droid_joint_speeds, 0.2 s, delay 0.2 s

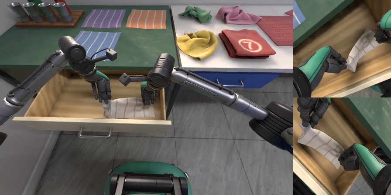R joints 65 27 -66 112 48 -91 56, 432 16 717, -38 0 -92, 88 30 -37, 0, tips 14 49 120, 21 53 125, 4 52 125, -13 51 122, -27 53 109. L joints 49 47 -36 114 64 -104 50, 434 184 740, -61 -12 -78, -79 -1 62, 0, tips 16 -37 126, 23 -51 126, 4 -51 127, -12 -47 122, -28 -49 109. Torso joints 133. Base. Camera 198 3 1151, 52 3 -85, 4 -100 -1

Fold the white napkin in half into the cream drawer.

[0.00, -0.04, -0.08, -0.02, -0.28, 0.06, 0.13, 0.92, -0.007, -0.088, 0.028, 0.006, 0.061, 0.015, -0.001, 0.039, 0.010, 0.000, 0.032, 0.000, -0.002, 0.029, 0.000, 0.00, 0.00, 0.00, 0.00, 0.00, 0.00, 0.00, 1.00, 0.000, 0.000, 0.000, 0.000, 0.000, 0.000, 0.000, 0.000, 0.000, 0.000, 0.000, 0.000, 0.000, 0.000, 0.000, 0.000, 0.000, 0.000, 0.00]
